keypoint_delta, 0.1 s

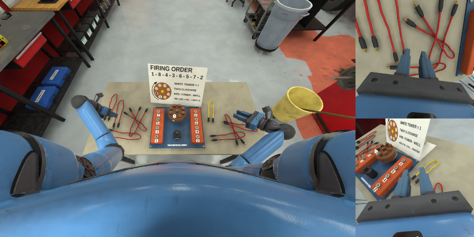R 350 609 339, -61 44 66, 73 0 68, 23. L -438 715 390, 27 95 18, 93 -21 -29, 23. Base. Head 0 63. Camera 832, 0 89 45, 100 0 0

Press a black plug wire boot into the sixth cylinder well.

L495516523479511464476507454 B500500500
